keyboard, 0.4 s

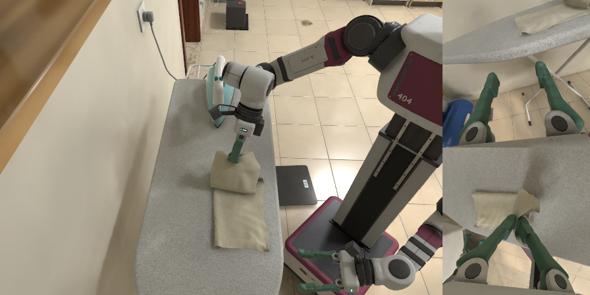R 35 639 537, -25 92 -29, 16 34 93, 2. L 207 788 291, -96 26 12, 12 0 99, 70. Camera 1642, 0 75 67, 100 0 0

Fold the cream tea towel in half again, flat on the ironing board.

R> a1 f31 s67 i1 e1 l2 x2 L> s1
